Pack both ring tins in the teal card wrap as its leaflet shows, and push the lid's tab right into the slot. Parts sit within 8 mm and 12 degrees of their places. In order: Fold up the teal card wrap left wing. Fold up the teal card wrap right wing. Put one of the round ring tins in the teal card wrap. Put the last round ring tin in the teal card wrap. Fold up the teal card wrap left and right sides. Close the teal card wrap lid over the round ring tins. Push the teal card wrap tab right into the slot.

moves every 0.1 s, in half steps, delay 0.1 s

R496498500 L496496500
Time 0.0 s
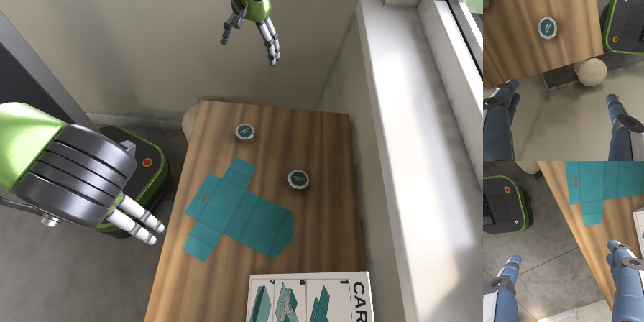C562 R449610282499600500588500452126t500425646i512574647m488574647e388525305 L506611391500600500412500548126t500575645i512426647m488426647e443525407

Rt500498499i500503499m500503499
Rt500490495i500510495m500510495
Rt500480488i500520488m500520488
Rt500476483i500524484m500524484
Rt500481486i500520486m500520486
hold
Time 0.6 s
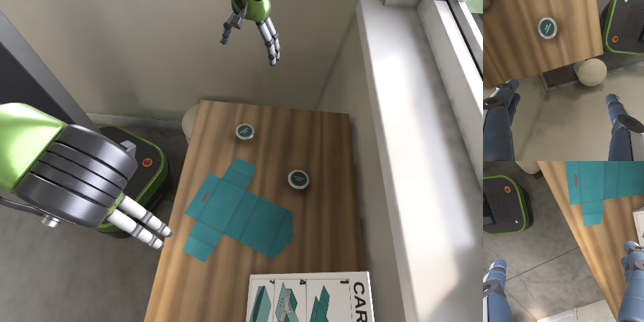C562 R449610282499600500588501452126t500404632i512594635m488594635e388525304 L506611391500600500412500548126t500575645i512426647m488426647e443525407

hold
hold
R498496502500504498500t500501500i500499500m500499500 L498498498500496498500t500499500i500501500m500501500
R512494503499522492500t500510507i500490506m500490506 L505502490495474488500t500491500i500509500m500509500
R526492506497544484500t500513509i500487509m500487509 L512504477489448479500t500488500i500512500m500512500
R535488510499560480500t500512508i500487508m500487508 L514500469484426473500t500489500i500511500m500511500
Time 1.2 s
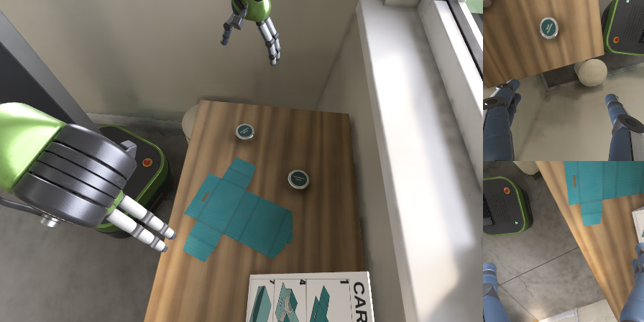C562 R449610282500600500586500449126t500400629i512599631m488599631e388525304 L506611390502600500411501545126t500573646i512429647m488429647e443526407

R535484512501568480500t500510507i500489507m500489507 L510492467482416477500t500489500i500511500m500511500
R531480514507570483500t500513508i500489507m500489507 L500482468481412483500t500489500i500511500m500511500
R527474516511570487500t500512508i500488508m500488508 L492476468479412491500t500489500i500511500m500511500
R524468522515570491500t500511506i500489506m500489506 L482472469476414500500t500489500i500511500m500511500
R518464529520568493500t500510504i500488504m500488504 L474466472474414508500t500489500i500511500m500511500
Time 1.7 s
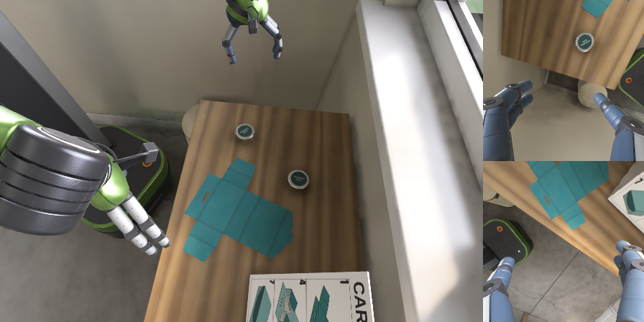C562 R457607285512599498553492415126t500419642i512581643m488581643e382530305 L509609383519598495402518487090t500554646i512447647m488447647e433534412

R514458533526568496500t500511502i500487502m500487502 L460458471471416516500t500489500i500511500m500511500
R507452540532566500500t500513501i500488501m500488501 L450450467470418524500t500489500i500511500m500511500
R501444544536562504500t500512500i500488500m500488500 L435442464468422532500t500489500i500512500m500512500
R495440550540558505500t500511500i500489500m500489500 L425434463467428540500t500488500i500512500m500512500
R490434555545554509500t500511500i500489500m500489500 L415424462465436548500t500492498i500506499m500506499
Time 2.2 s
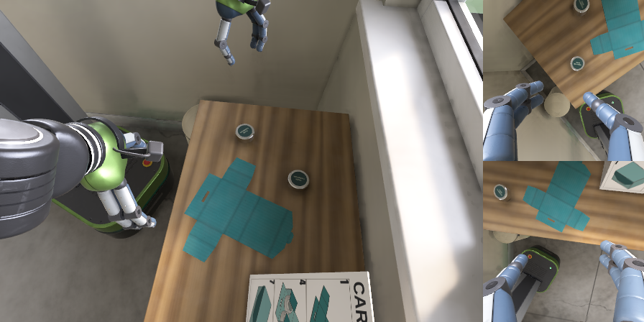C562 R460598292514599509506509401108t500437646i512562647m488562647e375536307 L501601376513598485428499431057t500538646i512463647m488463647e422542417

R486430559549550513500t500511500i500489500m500489500 L411416462465444552500t500497500i500503500m500503500
R484436553545538513500t500511500i500489500m500489500 L417424466471458548500t500493498i500506499m500506499
R485446543537526512500t500511500i500489500m500489500 L432440475477472540500t500483496i500513497m500513497
R488466527522514506500t500511500i500489500m500489500 L457464485486486525500t500496499i500503499m500503499
Rt500511500i500488500m500488500 L478482494t500505502i500497501m500497501
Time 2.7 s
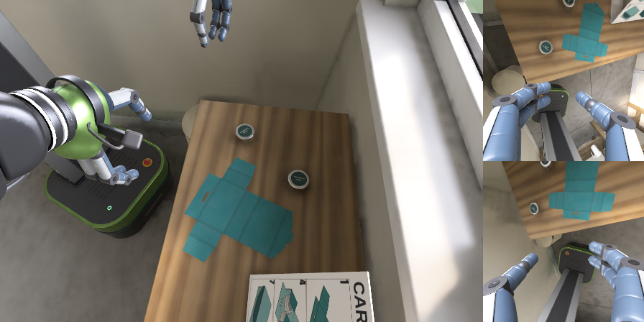C562 R458585303514593535472537411075t500453646i512545647m488545647e368540308 L484585368490593465465464414032t500524644i512475646m488475646e411547420

R496496504504502502500t500511500i500488500m500488500
Rt500504500i500498500m500498500
Rt500510498i500493499m500493499 Lt500502500
Rt500504500i500496500m500496500
Rt500509498i500492499m500492499
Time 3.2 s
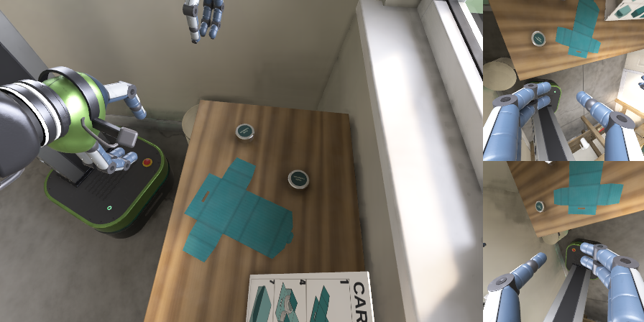C562 R458583305513591539469541414050t500466646i512533647m488533647e367540309 L481583367485591462469459414040t500529646i512472647m488472647e410547420

Rt500520494i500484496m500484496
R496498500t500505499i500496499m500496499 L496498500
Rt500494502i500503501m500503501
R496498500
hold
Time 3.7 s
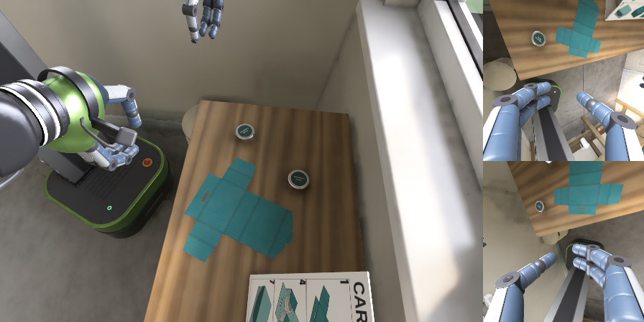C562 R457583305513591539469541414029t500478644i512523645m488523645e367540309 L481583367485591462469459414040t500529645i512472647m488472647e410547421

hold
hold
hold
B506500497
B517499491
B530498485
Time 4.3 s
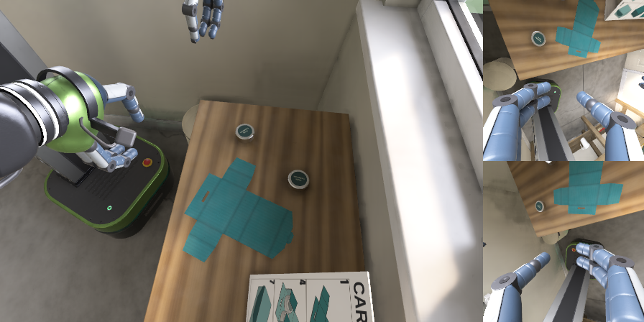C562 R457583305513591539469541414040t500471646i512527647m488527647e367541308 L481583367485591462469459414040t500529645i512472647m488472647e410547420

B539497481
L508504493 B544497479
B545497478
B542497479
B535498482
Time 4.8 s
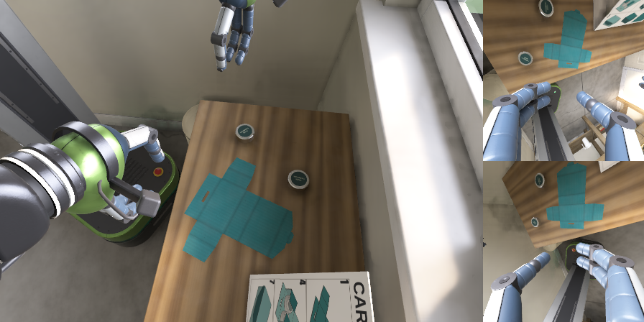C562 R469583285515591538463541417040t500471646i512527647m488527647e379540295 L497583345482591463463459416040t500529645i512472647m488472647e429547404

B525498487
B513499493
L492496505
hold
hold
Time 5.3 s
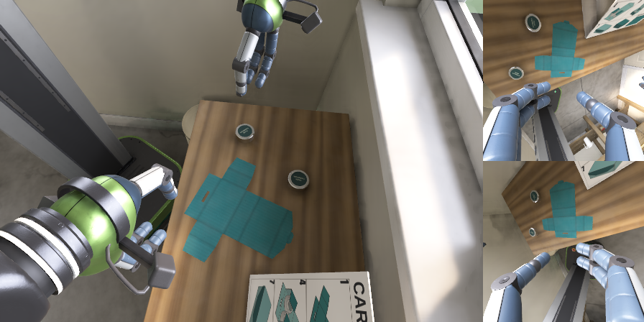C562 R474583274517591537460541418040t500471646i512527647m488527647e384541288 L504583333481591464460459418040t500529645i512472647m488472647e438548394

hold
hold
hold
R498498500
hold
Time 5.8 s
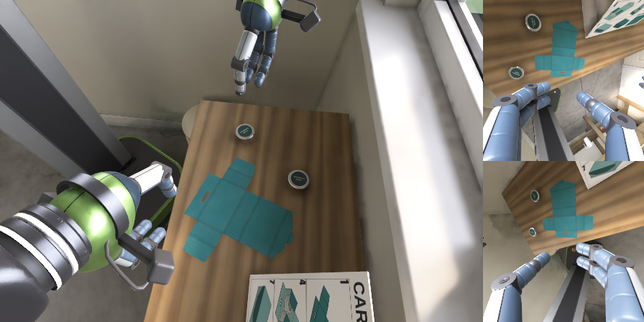C562 R474583274517591537460541418040t500471646i512527647m488527647e384540287 L504583333481591464460459418040t500529645i512472647m488472647e439547394

hold
hold
hold
hold
R498500500
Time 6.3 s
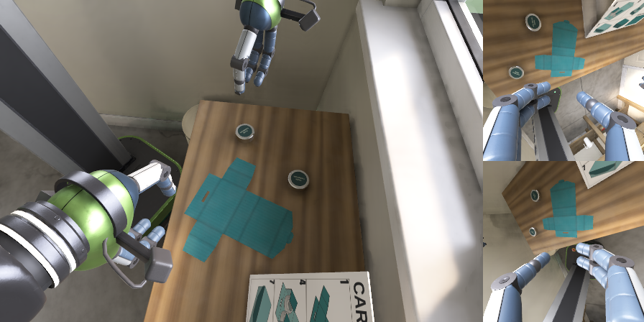C562 R473583274517591537460541418040t500471646i512527647m488527647e384541288 L504583334481591464460459418040t500529645i512472647m488472647e439547394

R498506500e502506498 L498506500e502506500
R496516502e502516498 L496514502e502516500
R496528502e504528498 L496528502e502530500
R498540500e504540498 L498540500e504540498
R498552500e504548498 L498552500e504548498
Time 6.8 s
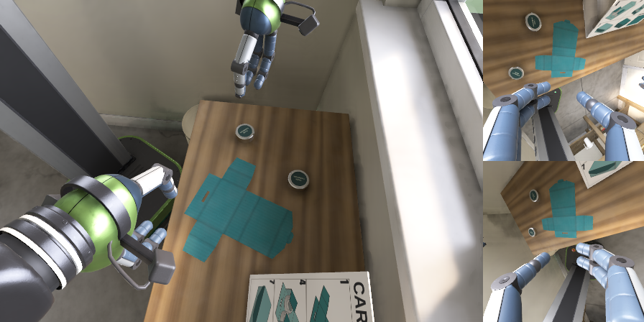C562 R473585274517591537460541418040t500471646i512527647m488527647e384543288 L504585334481591464460459418040t500529645i512472647m488472647e439550394

R498562500e504550498 L498564500e502552498
R498560500e502550498 L498560500e502552500
R498556500e502550498 L498556500e502552500
R498552500e504550498 L498550500e504552498
R498552500e504552498 L498552500e504552498
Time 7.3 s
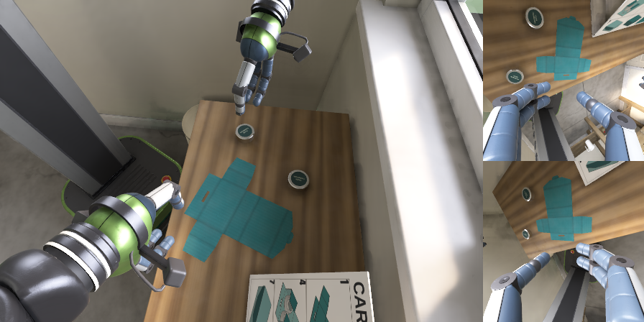C562 R473597274517591537460541418040t500471646i512527647m488527647e384554288 L504598333481591464460459418040t500529645i512472647m488472647e438560394

R498552502e504552498 L498552500e504552500
R498550502e502552498 L498550500e502552500
R498552502e502552498 L498552502e502552500
R498550500e502552498 L498550502e502552500
R496552500e502552498 L498552502e502552500
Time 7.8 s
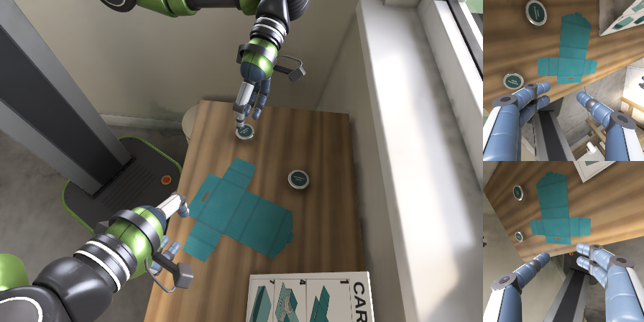C562 R473609274517591537460541418040t500471646i512527647m488527647e384565288 L504609333481591464460459418040t500529645i512472647m488472647e439572394

R498552500e502552498 L498552500e502552498
R498554500e502552498 L498552500e502552498
R498552500e504552498 L498552500e502552498
R498550500e504552498 L498550500e502552498
R498550500e502552498 L498552500e502552498
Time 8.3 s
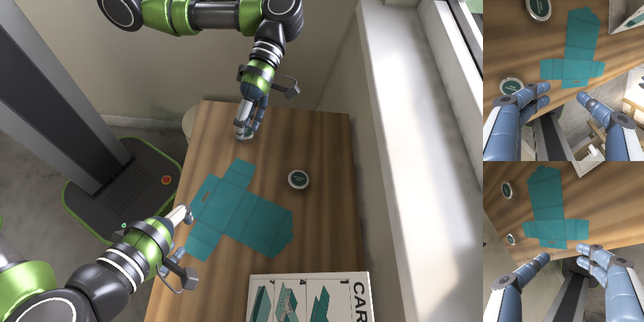C562 R473620274517591537460541418040t500471646i512527647m488527647e384576288 L504620334481591464460459418040t500529645i512472647m488472647e439583394

R498552500e502552498 L498552500e502552498
R498552502e502552498 L498552500e502552500
R498552502e502552498 L498550500e502552500
R498548502e502552498 L498548500e502552500
R498542500e502552498 L498542500e504552498
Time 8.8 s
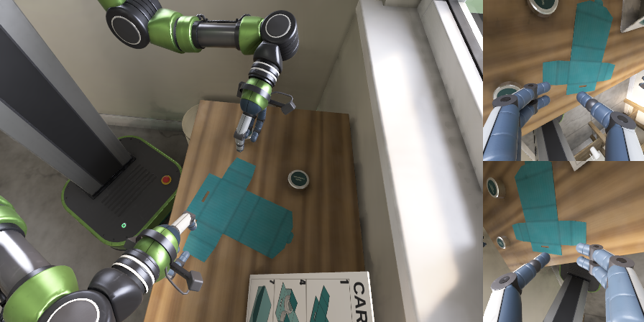C562 R473631274517591537460541418040t500471646i512527647m488527647e384587288 L504631333481591464460459418040t500529645i512472647m488472647e439594394

R498530500e502544498 L498532500e504544498
R498518500e502528498 L498518502e504528500
hold
hold
hold
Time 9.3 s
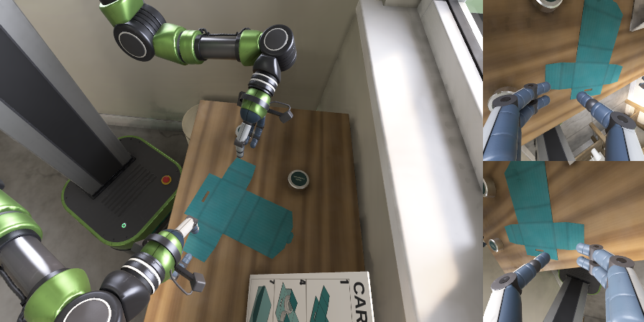C562 R473637274517591537460541418040t500471646i512527647m488527647e384596288 L504638334481591464460459418040t500529645i512472647m488472647e439602394

R498506500 L498506500
R504532498 L500534494
R508560495 L501564490
R508580495 L501582490
R504580496 L502582494
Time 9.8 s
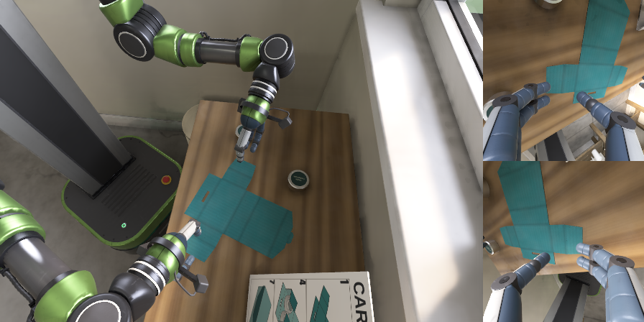C562 R474644274517591538460541418040t500471646i512527647m488527647e385595287 L504644333481591464460459418040t500529645i512472647m488472647e439602394

R500562498 L500560496
R498538498 L498538498
R496518500 L496516500
hold
hold
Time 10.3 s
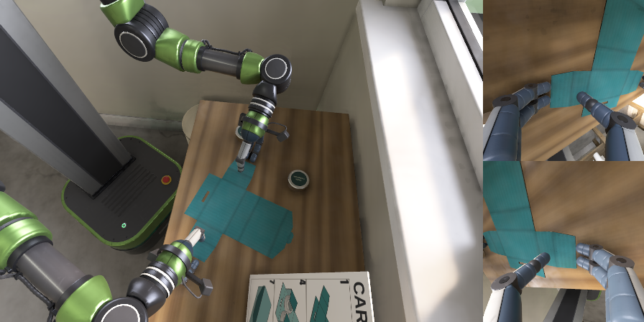C562 R475654273517591537460541418039t500471646i512527646m488527646e387593286 L504654332481591464460459418039t500529645i512473646m488473646e440602393

hold
R500500506i500502501m500502501 L493500492
R501500510 L487498487i500498500m500498500
R501500512i500503501 L487498485
R501502512m500502500 L489498489
R501498510 L493494492i500498501m500498501
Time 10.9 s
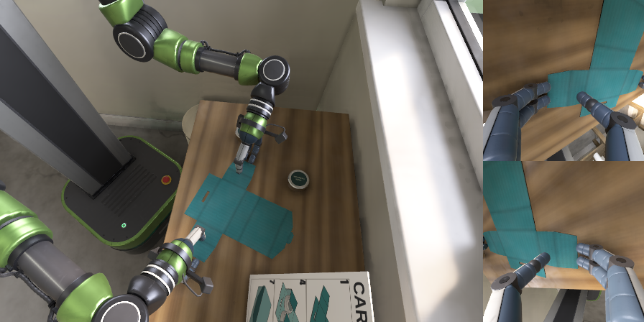C562 R475654274517591537460541418040t500471646i512527647m488527647e387594286 L503654330481591464460459418040t500529645i512472646m488472646e439602393

R501492510 L496490496m500499501
R499486508 L496484496
R499480508 L496480496i500502500m500502500
R501478508i500498499m500498500 L494476494
R505478512i500497499m500497500 L491474491i500504499m500504499
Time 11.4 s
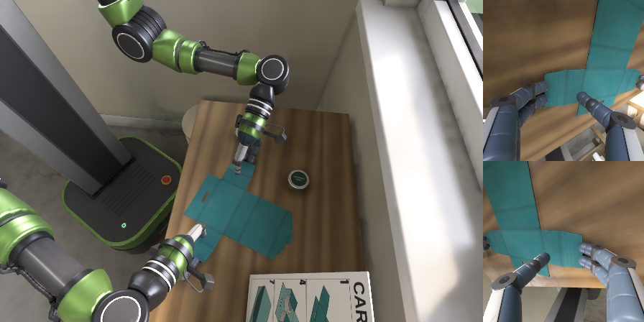C562 R475652275517591537460541418044t500471646i512531647m488531647e386594287 L502652329481591464460459418044t500529645i512468647m488469647e438602393

R507478516i500495499m500495500 L489476487i500505499m500505499
R507478520i500494499m500494499 L487476483i500506499m500506499
R508478524i500492499m500492499 L486480477i500508498m500508498
R510480525i500495499 L486482475i500505499m500505499
R512482527i500499500m500499500 L484484473i500501500m500501500
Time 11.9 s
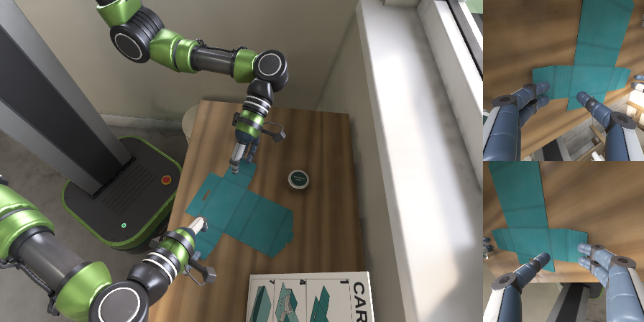C562 R477648278517591537460541418041t500471646i512528647m488528647e386595288 L501647327481591464460459418040t500529645i512472646m488472646e437603393

R514484529i500501500m500501500 L482488471i500498500m500498500
R516492533 L482496467
R516498535 L482502467i500499500
R516506535 L484510465
R512510529 L486514471
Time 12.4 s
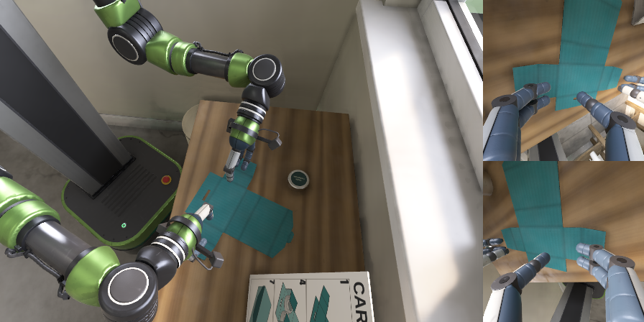C562 R480645284517591537460541418040t500471646i512528646m488528647e387595291 L497646320481591464460459418040t500529645i512472646m488472646e436603391

R501500508 L496502494
R487486483 L507486522
R477478461 L519476543
R471480454498502498500 L521480551500500496500
R471496456489502489500 L519496549497500484500
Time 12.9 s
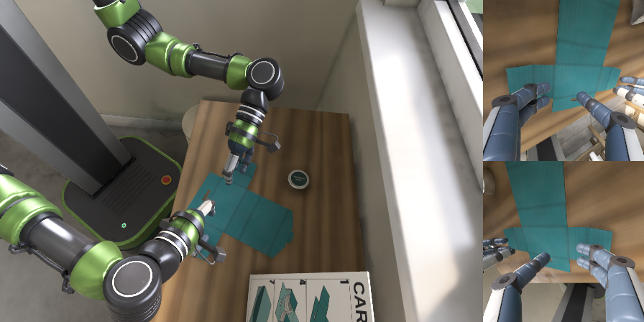C562 R480645285517591537460541418040t500471646i512528646m488528647e387595291 L498645320481591464460459418040t500529645i512472646m488472646e436603391

R469514462478502477500 L511518543496500470500
R474534476470500470500 L502536532495500460500
R479546489468502468500 L496548522495498456500
R490548497468502472500 L497548510497496456500
R496542500470504478500 L498540500499496462500
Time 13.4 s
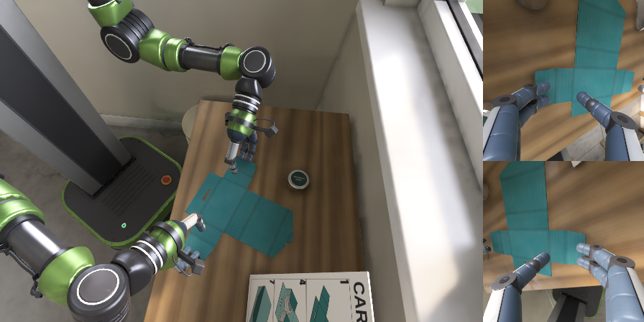C562 R475648277531592524464534413040t500471646i512528646m488528647e377600294 L501649328500592461453466419040t500529645i512472646m488472646e428605396

R502526500479504485500 L500526496500498474500
hold
R500506502 Lm500498501
Rm500502501 Lm500497502
Lm500497503
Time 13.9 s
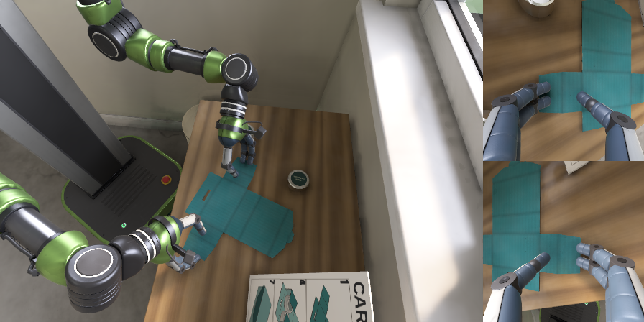C562 R475653277541591510466526410039t500471646i512528646m488526646e371603299 L501654328517590461448474418039t500529645i512472646m488474645e421606398

Rm500503501 Lm500496503
R500498502 L498500500m500495503
R500490502m500504502 L496490498m500494503
R500486498511498507500 L503486508501500512500
R495490490525498520500 L516490523502504532500m500494502
R493498482538498533500m500501500 L524496532503506550500
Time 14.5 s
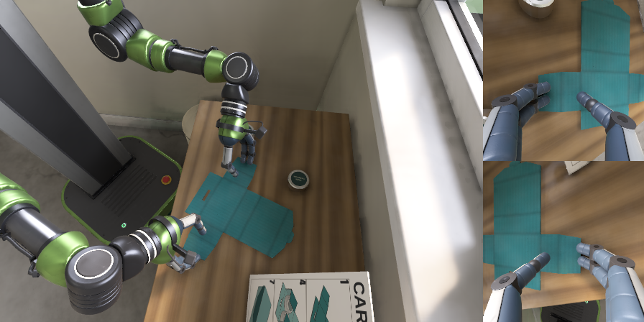C562 R475652277539591513465527410041t500471646i512528646m488529647e372603298 L501653329514591461449473418041t500529645i512472646m488471648e421607398

R494506476545498539500m500499499 L528504530504506560500m500501499
R497510478538498533500 L519510521506504552500
R499512488523498520500 L511512509504502534500
R498510498511500509500m500499500 L500512504m500501499
hold
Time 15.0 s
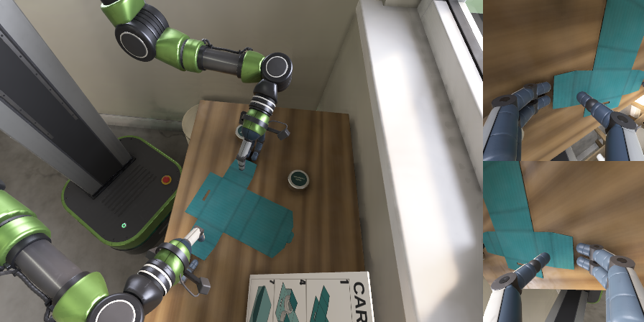C562 R475654273519591536459541418040t500471646i512527646m488527646e385595287 L505654333481591464458459419039t500529645i512473646m488473646e439602394

R496506504m500501501 Li500499501
Ri500502501m500502501 Lm500497501
Rm500503501 Li500497501
Lm500496501
Ri500503501m500504501 Li500496501
R503506508i500504502 L495504492i500495502m500495502
R505506514m500505502 L491504487
R507504520i500504502 L489504483i500495502m500495502
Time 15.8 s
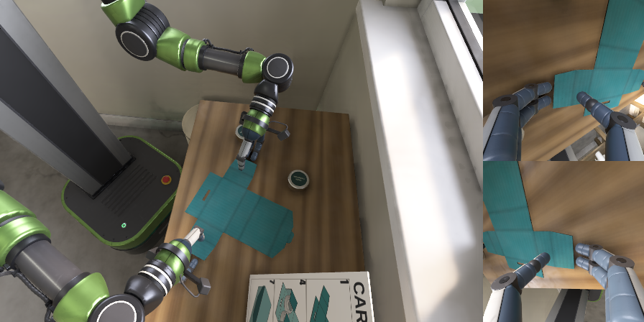C562 R474654274518591537458541419039t500471646i512527646m488527646e386594286 L505654333481591464458460419039t500529645i512473646m488473646e441602393

R509506519 L489504483m500496501
R505506516i500503501m500504501 Lm500496501
Ri500503501 Li500497501
hold
R500508506 Lm500499501
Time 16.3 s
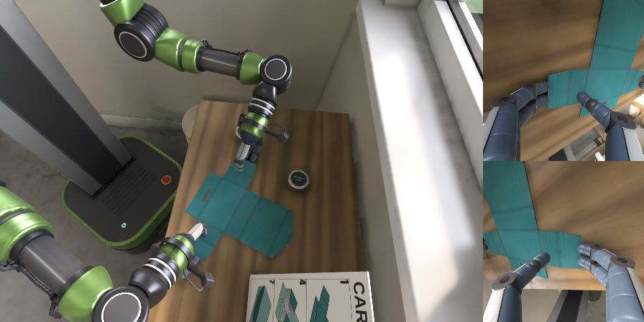C562 R476653276518592536458540419042t500471646i512529647m488530647e386594287 L504654331481592465458460418042t500529645i512470647m488470647e440602393

Rm500502501 Li500499501
Ri500501501m500501501
R501508508 L494508494i500500501m500500501
R503508510i500500501 L491506489
R503508512m500500501 L489506487i500501500m500501500
Ri500499500m500499500
R503508510 Li500503500m500503500
Ri500498500m500498500 L494508494i500504500m500504500
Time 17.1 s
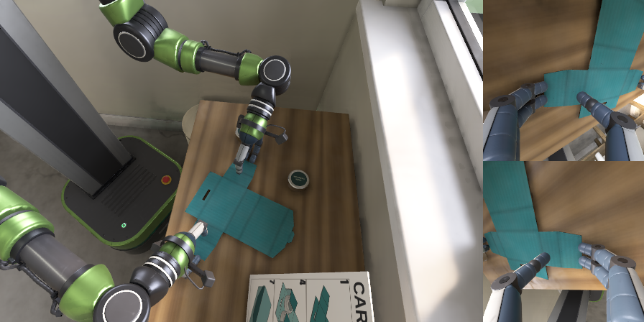C562 R476653276518592536458540418043t500471646i512531647m488531647e386594288 L503654330481592465458461418044t500529645i512468647m488468647e440602393

Ri500497500m500497500 Li500505500m500505500
Ri500496500m500496500 Li500506500m500506499
Li500507499m500507499
R500504506i500495500m500495500 L494502496m500507499
R498498506i500495500m500495500 L496498498i500506499m500506499
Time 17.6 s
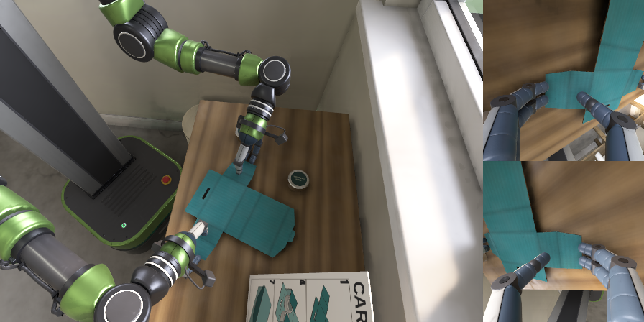C562 R476653277518592536458540419042t500471646i512529647m488530647e386594288 L503654330481592465458460418041t500529645i512471646m488472646e440602393

R498492504m500496500 L498490500i500505500
R500486504 L498486500
R500482506i500496499 L496482498
R500478506m500496499 L496482496m500504500
R501478510i500496499 L495482492
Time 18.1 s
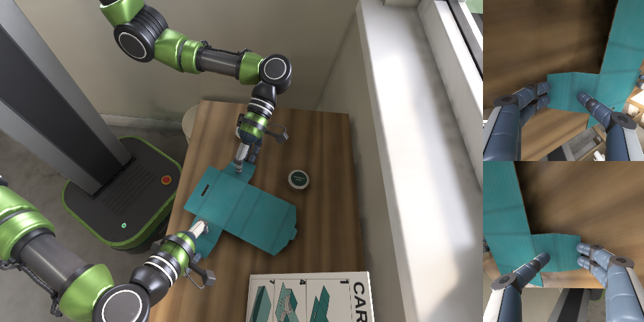C562 R476651277518591537458541419041t500471646i512528647m488528647e386595288 L503652330481591464459459419039t500529645i512473647m488473646e439602393

R503480512 L495482492m500503500
R503486512m500496499 Li500503499
R503492508i500496499 Lm500503499
Lt500503501
Ri500501500m500501500 L498498498t500501501i500498500m500498500
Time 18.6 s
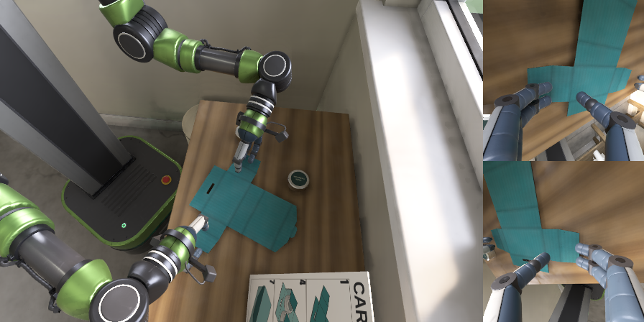C562 R477648278518591537458541419038t500471646i512525646m488525646e386595289 L503650329480591464458459419037t500528645i512475646m488475646e439602393

Lm500497500
Ri500503501m500503501 Li500497500
Ri500502500
L498500496
R500502500 L490504475500502500500t500500499
R500506498 L483512453
R500508496 L476518443500504500500
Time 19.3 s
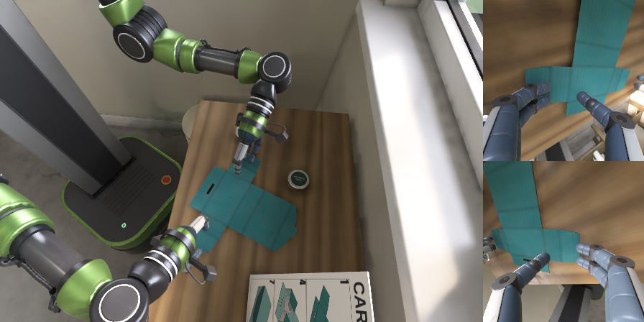C562 R477648278518591537458541419040t500471646i512528646m488528647e386595289 L502650328481591464458459419040t500529646i512472646m488473646e439602392

R500508496 L477522449
R500506496 L480520465
R502506496 L487514481
R502506498 L496504496
R502508498500502500500 L505494508
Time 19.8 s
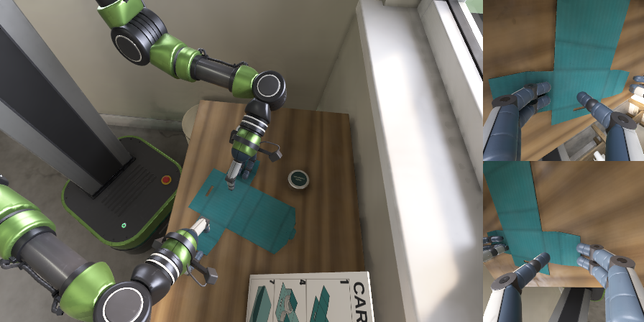C562 R478650278518591537458541419040t500471646i512528646m488528647e387594288 L498654318480591465457459419040t500529645i512472646m488473646e439602389

R502508500 L520480531i500499501
R500508500 L534470554
R500508502 L545474577
R500510502 L548486587
R500510502 L539504574
